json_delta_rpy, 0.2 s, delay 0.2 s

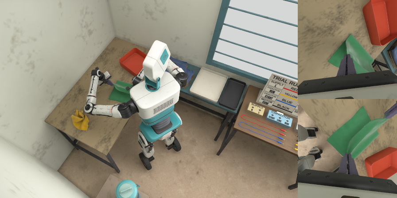R 326 17 936, 30 -7 -95, 93 -20 31, 5. L 515 172 936, 3 -37 -93, 0 -93 37, 3. Base. Camera -698 445 2596, 46 -24 -85, -53 -85 -4

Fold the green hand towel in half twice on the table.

{"right": {"position": {"x": -1.3, "y": 1.1, "z": -0.8}, "grip": 0.03}, "left": {"position": {"x": -0.9, "y": 0.6, "z": -0.1}, "grip": 0.00}}
